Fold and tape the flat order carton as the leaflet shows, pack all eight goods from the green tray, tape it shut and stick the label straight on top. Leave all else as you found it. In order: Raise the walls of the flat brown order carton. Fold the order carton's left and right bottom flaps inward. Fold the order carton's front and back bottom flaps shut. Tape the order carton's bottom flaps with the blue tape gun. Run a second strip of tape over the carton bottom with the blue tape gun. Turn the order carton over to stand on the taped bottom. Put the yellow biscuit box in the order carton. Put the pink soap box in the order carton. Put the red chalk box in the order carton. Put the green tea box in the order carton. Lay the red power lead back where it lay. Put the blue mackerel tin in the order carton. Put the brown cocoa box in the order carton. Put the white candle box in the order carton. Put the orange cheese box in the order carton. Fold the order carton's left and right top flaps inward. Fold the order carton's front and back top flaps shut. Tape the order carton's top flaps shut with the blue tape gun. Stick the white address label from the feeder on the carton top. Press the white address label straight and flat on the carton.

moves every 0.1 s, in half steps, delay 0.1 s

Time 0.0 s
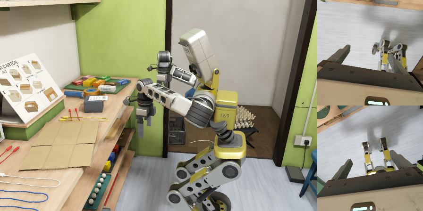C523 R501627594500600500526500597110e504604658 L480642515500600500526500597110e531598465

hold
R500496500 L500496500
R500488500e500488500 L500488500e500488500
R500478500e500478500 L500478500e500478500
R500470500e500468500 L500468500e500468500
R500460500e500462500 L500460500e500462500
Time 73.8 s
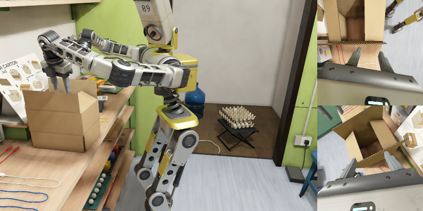C523 R391588564479575437407505537080e414574664 L396590505502596528592509463050e461563474

R513528501497482505500 L493510489509482489500
R513538498495484504500 L495522493508484491500
R512544500496486502500 L498536492505486491500
R510544499498488503500 L497542494504488493500
R508540498498492503500 L499542495504490493500
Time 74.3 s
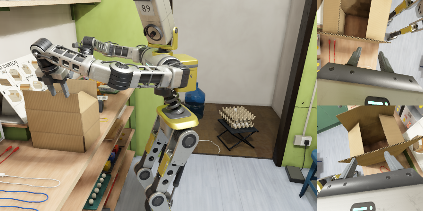C523 R395598564486571431402501521080e417580670 L394597502507593536598501479050e459567475

R505526499499496502500 L499526497
hold
hold
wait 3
R498498499
hold
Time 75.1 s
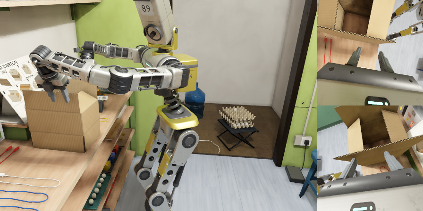C523 R396602564487571431402500519080e418581670 L394601502508593537598499481050e459569474

hold
hold
R500500500500498500500 L501500503
R501500498 L500500507500498500500
R500502496 L503500511
R500502496 L503500511
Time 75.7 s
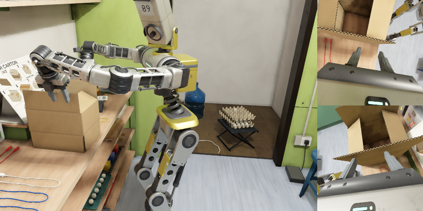C523 R395601564487571431402500518080e417582670 L394600503507593537598499482050e459569474

R500502496500498500500 L504502509
R500502496 L503502511499498502500
R500502493 L503500511
R500500493 L501500510
R499500490 L501500510e500494500
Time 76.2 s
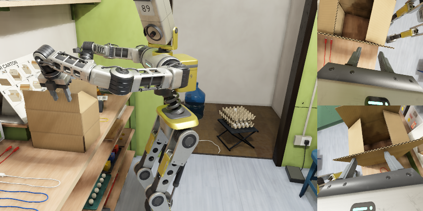C523 R395602562488571431401500517080e416582668 L395601505506593536599500483050e460570473

R497500489 L503500511
R498500487 L502500508
R500500488 L501500510
R497500489 L501500510
R497500489497500501500 L500500512
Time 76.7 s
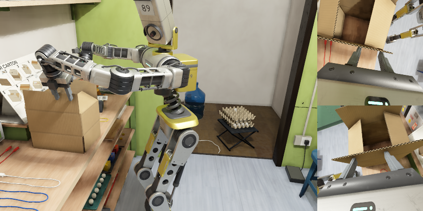C523 R395602560488571431402500517080e415582666 L396601508506593536599500483050e460569473

R498500487 L502500513497500501500
R500500488497500501500 L504500514
R500500488497500501500 L502500513
R498500483 L502500517500502500500
R500498500 L500500500
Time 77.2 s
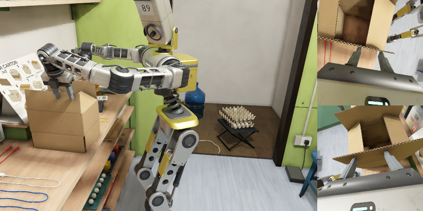C523 R395602558488570430401500517080e414582665 L396601509506594534599500484050e460569473

L499500502503502499500
hold
hold
hold
hold
R501492514500500500530 L499500497502500501510
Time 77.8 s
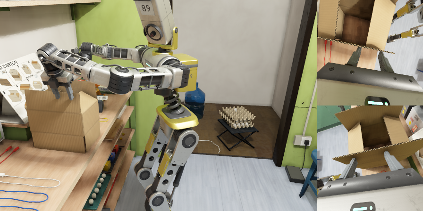C523 R395602558488570429401500517080e414582665 L396601509506594534599500483050e460569473

R502484529504500500500 L500500493
R501478535508502498500 L500500488
R499476530511502497500 L498500487
R494474515518500497500 L497500489
R488470500523500497500 L496500491
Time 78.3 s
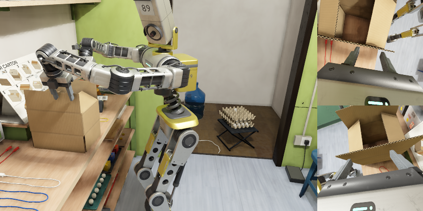C523 R395597565488575435402500518110e415578666 L395600507506594535599500483060e460569473

R484468488528500495500 L495498493
R483468481531500495500 L496498495501500498500
R483478474534500494500 L493498496
R484492468535500495500 L490498497
R484502463535500495500 L487496499503500499500
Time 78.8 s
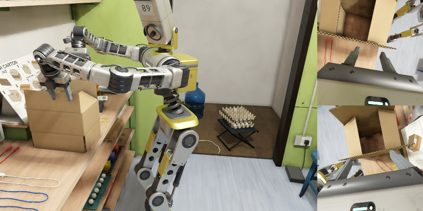C523 R391589561493589455401500517110e408570651 L394600505506593535599500483060e459569474

R484508459535502495500 L486496501504502500500
R483512458533502496500 L485494503
R485514462530500496500 L483494502503500499500
R488518468525500496500 L482492503504500500500
R492522474518500497500 L481494505504500500500
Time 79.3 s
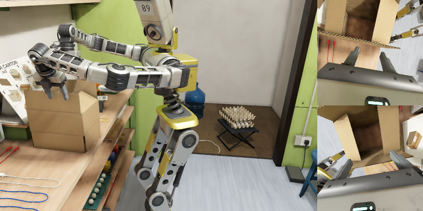C523 R386592550498599486402500518110e405562624 L390599505507592538598500483060e456567479

R494530483513500498500 L481494505503500499500
R494538487510500499500e503506474 L483494506503500499500
R496540491507500500500 L484496504503500499500
R498534492504500500500 L486496504503500499500
R500520496
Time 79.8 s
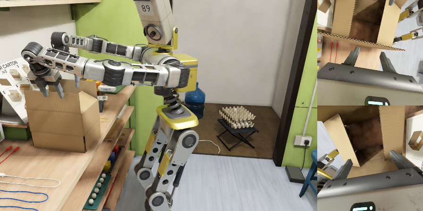C523 R385600546500600498402500518110e406562613 L385597507508591541598500482060e451566487

hold
R500500500
hold
L498500499
R500504500
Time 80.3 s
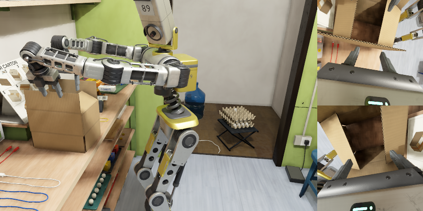C523 R385603545500600499402500518110e406564613 L384597507508591542598500482060e450565489

R501510498
R501512498502500501500 L499502497
R503510499
R503510499
R501512498 L498500499
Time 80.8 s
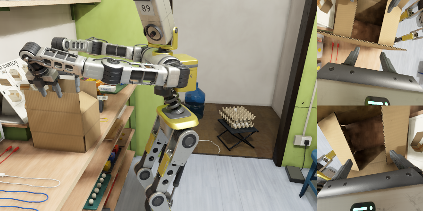C523 R385605545500600500402500518110e406565613 L384597507508591542598500482060e450565490

R500512500
R500512500
R500510500
R500510500
R500512500
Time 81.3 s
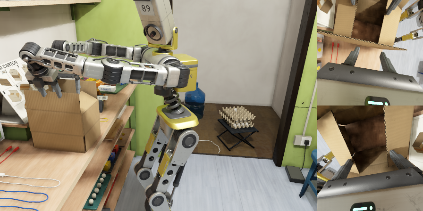C523 R385608545500600500402500518110e405566613 L384597507508591542598500482060e450565490

R500512500
R500512500
R500514500
R500514500
R500512500
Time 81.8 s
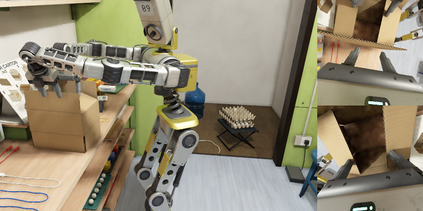C523 R385611545500600500402500518110e405568613 L384597507508591542598500482060e450565490

R500512500
R500512500 L501500503
R499512502
R499512502
R500514500
